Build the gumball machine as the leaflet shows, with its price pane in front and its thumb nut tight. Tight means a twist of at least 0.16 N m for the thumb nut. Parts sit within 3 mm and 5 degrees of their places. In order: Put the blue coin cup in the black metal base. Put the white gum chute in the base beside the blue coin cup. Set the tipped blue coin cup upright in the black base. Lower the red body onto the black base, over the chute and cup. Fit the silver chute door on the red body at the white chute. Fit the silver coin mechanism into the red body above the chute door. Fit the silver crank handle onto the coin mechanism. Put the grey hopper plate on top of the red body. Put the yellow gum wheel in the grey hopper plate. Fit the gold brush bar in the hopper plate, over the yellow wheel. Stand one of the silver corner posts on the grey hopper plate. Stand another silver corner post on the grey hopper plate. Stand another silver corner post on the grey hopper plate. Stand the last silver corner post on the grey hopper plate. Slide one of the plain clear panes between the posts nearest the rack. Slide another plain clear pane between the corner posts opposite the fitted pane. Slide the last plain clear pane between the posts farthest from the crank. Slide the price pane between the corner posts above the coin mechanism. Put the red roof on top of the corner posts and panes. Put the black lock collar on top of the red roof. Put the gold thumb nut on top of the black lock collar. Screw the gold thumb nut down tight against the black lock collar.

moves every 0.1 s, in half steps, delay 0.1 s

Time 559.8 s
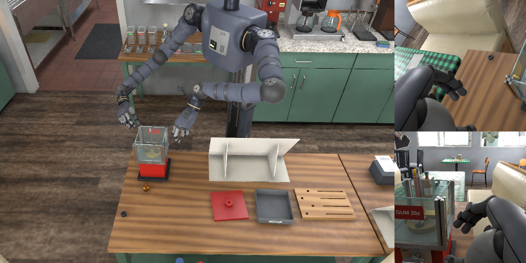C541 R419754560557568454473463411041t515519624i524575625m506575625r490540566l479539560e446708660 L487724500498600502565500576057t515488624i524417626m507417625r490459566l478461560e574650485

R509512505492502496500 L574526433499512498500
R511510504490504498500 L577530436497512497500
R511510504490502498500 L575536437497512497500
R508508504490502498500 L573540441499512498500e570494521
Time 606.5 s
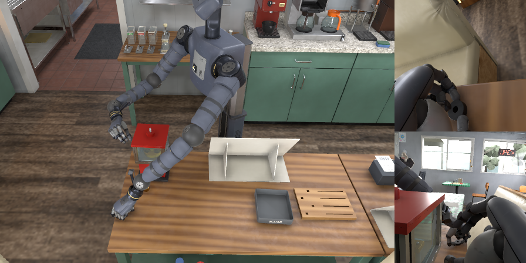C541 R413755532555562444478447418041t515519624i524575625m506575625r490540566l479539560e435737642 L416806457500600500587500549013t517473606i518435607m506457571r490460563l479461557e496708488

Lm500500497r500500497
Li501506498m500500497l500500498
L500500500m500500497r500500497l500500498
L500496500
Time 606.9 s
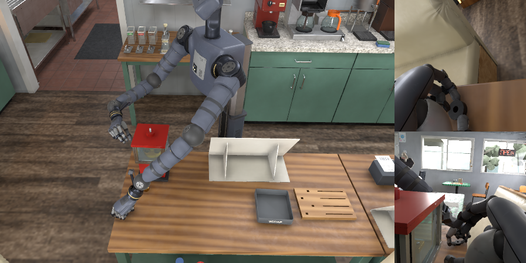C541 R413755532555562444478447418041t515519624i524575625m506575625r490540566l479539560e435737642 L416806457500600500587500549012t518473607i518435608m506456568r490460560l479460554e496708488

L500490500m500500497r500499497l500499498
L500484500
L500480500m500500497r500499498l500499498
L500480500
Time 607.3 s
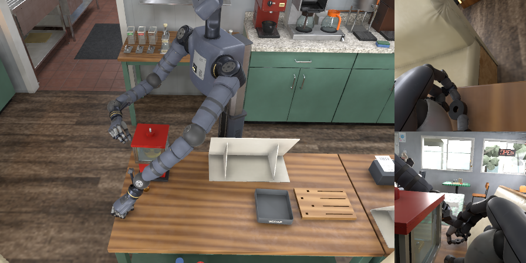C541 R413755532555562444478447418041t515519624i524575625m506575625r490540566l479539560e435737642 L416803457500600500587500549012t518473607i518435608m506456565r490459557l479459552e497706486

L500480500
Lm500499499r499499499
L500496500
hold
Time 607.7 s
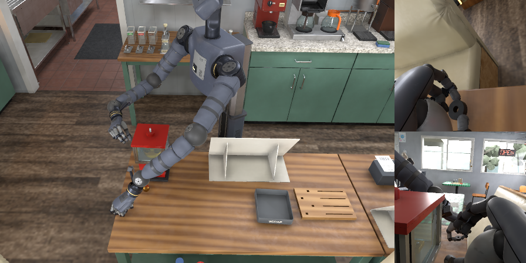C541 R413755532555562444478447418041t515519624i524575625m506575625r490540566l479539560e435737642 L416801457500600500587500549013t518473607i518435608m506456563r490458556l478459551e498704484

hold
L500480500
L501458502
L505434506e525452467
L510420512
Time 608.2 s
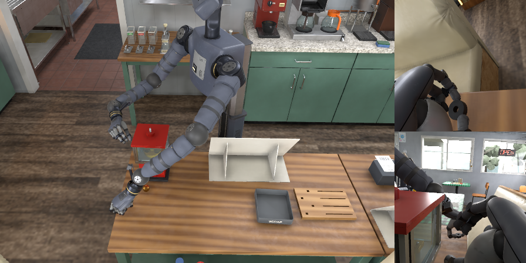C541 R413755532555562444478447418041t515519624i524575625m506575625r490540566l479539560e435737642 L416795457500600500587500549013t518473607i518435608m506455563r490458556l478459551e502698480

L511410517502502499500
L513408520502504499500
L515408522502508499500e540442473
L517410525502512499500
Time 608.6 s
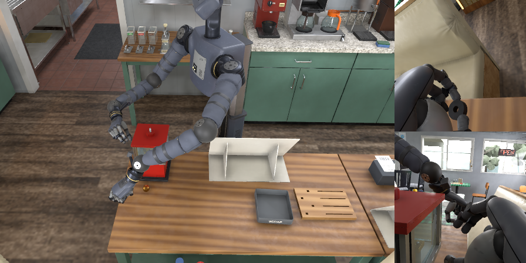C541 R413755532555562444478447418041t515519624i524575625m506575625r490540566l479539560e435736642 L419775461500600500588500548013t518473607i518435608m506455563r490458556l478459551e511685472

L520410528502512499500
L525412531502512499500e545450482
Re495500504 L528414534500514500500
L529418536502514499500
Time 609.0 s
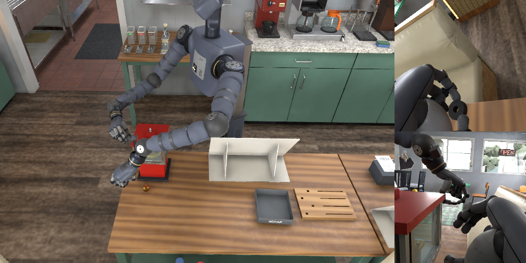C541 R413755532555562444478447418041t515519624i524575625m506575625r490540566l479539560e435737643 L423755467499600500592500539013t518473607i518435608m506455563r490458556l478459551e521674468

L530422540502516499500
L533432551500518497500
L530438563502520499500
L530446573502522499500
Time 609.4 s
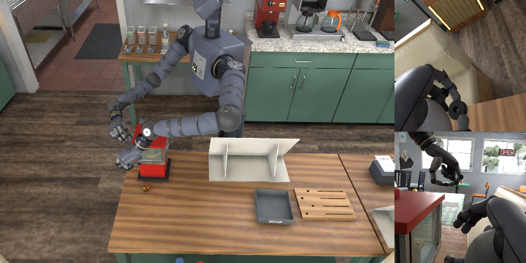C541 R413755532555562444478447418041t515519624i524575625m506575625r490540566l479539560e435736642 L430739477500600500596500528013t518473607i518435608m506455563r490458556l478459551e531668467

L530454579500524500500
L528458580500522500500
L524466584502520499500
L516474587502520499500
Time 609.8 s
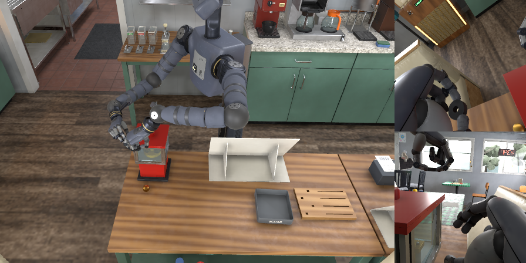C541 R413755532555562444478447418041t515519624i524575625m506575625r490540566l479539560e435736642 L437729494499600500599501512013t518473607i518435608m506455563r490458556l478459551e535666467

L514486591502518499500
L515500593502514499500e471490503
L518512593
L519518587
